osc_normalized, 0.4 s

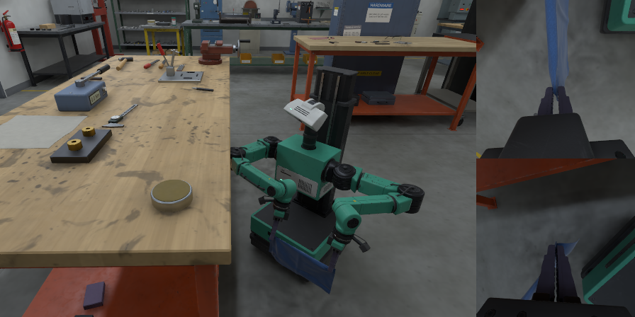R 389 73 395, 26 -1 -96, -82 -53 -22, 2. L 362 332 398, 13 -2 -99, -99 -12 -13, 8. Camera 1148 578 1280, -64 -59 -49, -69 73 1

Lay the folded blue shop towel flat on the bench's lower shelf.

[0.441, -0.444, -0.012, -0.015, -0.058, -0.055, 0.96, 0.379, -0.461, -0.017, -0.076, -0.042, 0.059, 0.82]
